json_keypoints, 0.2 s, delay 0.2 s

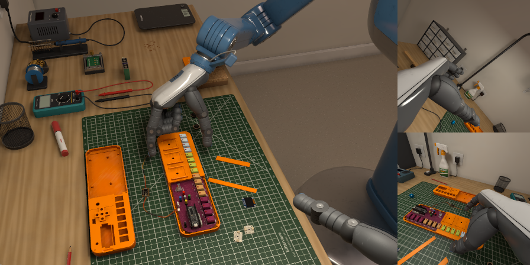R 703 18 63, 2 44 -90, 100 0 2, 80, tips 22 -3 176, 21 136 178, 9 62 105, -14 57 94, -30 55 85. L 656 472 297, 70 -70 -16, -70 -71 3, 136, tips 21 15 175, 30 -148 177, 6 -149 178, -18 -150 173, -40 -147 146. Camera 831 714 764, -18 -71 -68, -97 25 0
{"right": {"points": [700.8, -35.1, 170.9, 652.7, 18.3, 62.5, 753.1, 18.1, 64.3], "thumb": [21.7, -2.9, 176.4], "index": [21.5, 135.6, 178.1], "middle": [9.0, 62.0, 105.4], "ring": [-13.8, 57.3, 93.6], "little": [-30.1, 55.2, 84.6]}, "left": {"points": [571.9, 555.3, 316.1, 601.1, 416.0, 299.4, 710.8, 527.3, 294.9], "thumb": [21.3, 15.4, 175.3], "index": [29.9, -148.4, 177.0], "middle": [5.7, -149.0, 177.9], "ring": [-17.8, -149.9, 172.6], "little": [-39.9, -147.0, 145.9]}}

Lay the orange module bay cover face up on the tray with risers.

{"right": {"points": [703.1, -37.0, 137.9, 661.2, 16.0, 29.6, 748.1, 16.5, 31.2], "thumb": [21.8, 8.9, 177.5], "index": [21.5, 125.4, 179.1], "middle": [9.0, 62.0, 103.4], "ring": [-14.2, 57.9, 92.9], "little": [-30.1, 55.2, 83.5]}, "left": {"points": [572.0, 555.2, 316.0, 601.2, 416.0, 299.2, 710.8, 527.3, 295.0]}}
